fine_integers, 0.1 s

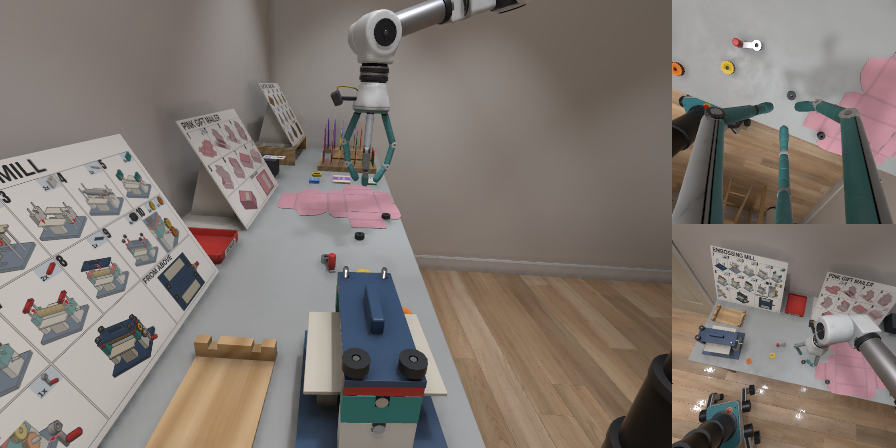R 288 -562 166, 0 0 -100, -48 -88 0, 38, tips 0 -25 200, 22 13 200, -22 13 199. Base. Camera 633 127 364, -35 -86 -38, -93 35 5
28829,-56250,16559,-30412,7695,33,3810,0,-2513,19978,2233,1264,19967,-2216,1274,19950,0,0,0

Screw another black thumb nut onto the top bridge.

28088,-58126,10215,-30897,5837,-4,3833,0,-2445,19956,2265,1217,19948,-2172,1349,19943,-8,17,-4
